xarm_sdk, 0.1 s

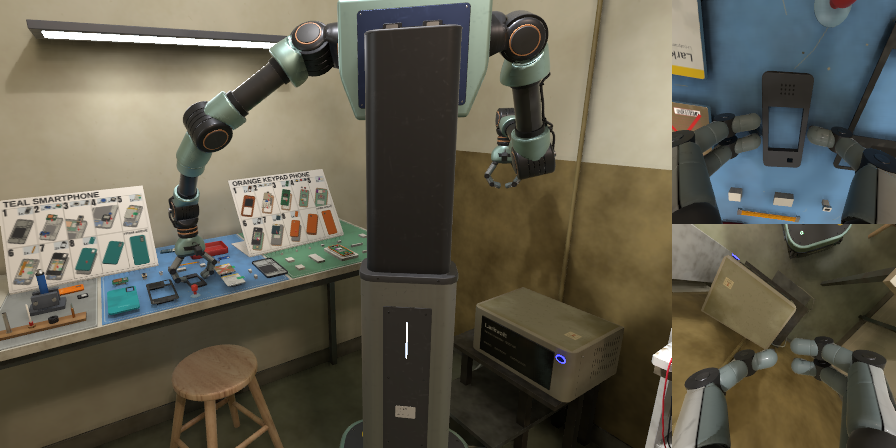R 490 -321 231, 0 0 -100, 20 98 0, 13, tips 0 -15 130, 12 14 130, -12 15 131. L 111 663 5, 0 0 -100, -72 69 0, 45, tips 0 32 129, 12 -30 130, -12 -31 130. Base. Camera -969 5 511, 95 17 -27, 17 -98 -3
right.set_servo_cartesian([490.1, -320.8, 230.5, -180.0, 0.0, 168.4])
right.set_gripper_position(86)
right.move_thumb(0.0, -15.4, 129.9)
right.move_index(11.5, 14.3, 130.4)
right.move_middle(-11.5, 14.7, 130.5)
left.set_servo_cartesian([110.8, 663.0, 5.4, -179.9, -0.2, -133.8])
left.set_gripper_position(306)
left.move_thumb(0.0, 31.8, 129.3)
left.move_index(11.5, -30.5, 130.3)
left.move_middle(-11.5, -30.9, 130.2)
base.move(0.0, 0.0, 0.0)

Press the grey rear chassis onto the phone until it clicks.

right.set_servo_cartesian([490.0, -320.7, 230.5, -180.0, 0.0, 168.4])
right.set_gripper_position(87)
right.move_thumb(0.0, -15.3, 129.9)
right.move_index(11.5, 14.6, 130.5)
right.move_middle(-11.5, 15.1, 130.5)
left.set_servo_cartesian([110.6, 663.9, 5.1, -180.0, -0.1, -133.8])
left.set_gripper_position(308)
left.move_thumb(0.0, 31.9, 129.2)
left.move_index(11.5, -30.7, 130.3)
left.move_middle(-11.5, -31.1, 130.3)
